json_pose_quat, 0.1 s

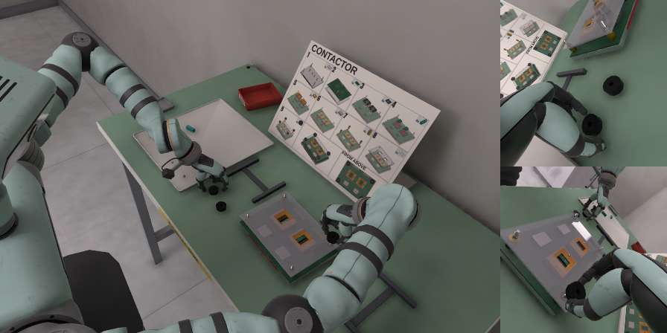R 625 -149 934, -1 1 -100, -18 98 1, 13, tips 12 21 104, 13 56 105, 6 37 55. L 483 162 874, 0 0 -100, -87 49 0, 26, tips 13 -13 105, 12 -66 106, 5 -37 62. Base. Camera 211 -488 1647, 36 61 -70, 86 -51 0
{"right": {"position": [0.625, -0.149, 0.934], "rotation": [0.003, 0.091, -0.996, -0.003], "gripper": 0.013, "thumb": [0.012, 0.021, 0.104], "index": [0.013, 0.056, 0.105], "middle": [0.006, 0.037, 0.055]}, "left": {"position": [0.483, 0.162, 0.874], "rotation": [0.001, -0.504, 0.864, -0.001], "gripper": 0.026, "thumb": [0.013, -0.013, 0.105], "index": [0.012, -0.066, 0.106], "middle": [0.005, -0.037, 0.062]}, "base": [0.000, 0.000, 0.000]}

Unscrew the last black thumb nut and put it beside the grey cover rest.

{"right": {"position": [0.623, -0.153, 0.942], "rotation": [0.003, 0.060, -0.998, -0.003], "gripper": 0.000, "thumb": [0.012, 0.027, 0.103], "index": [0.014, 0.049, 0.104], "middle": [0.006, 0.037, 0.054]}, "left": {"position": [0.484, 0.162, 0.873], "gripper": 0.025, "thumb": [0.012, -0.013, 0.105], "index": [0.012, -0.065, 0.106], "middle": [0.005, -0.036, 0.061]}}
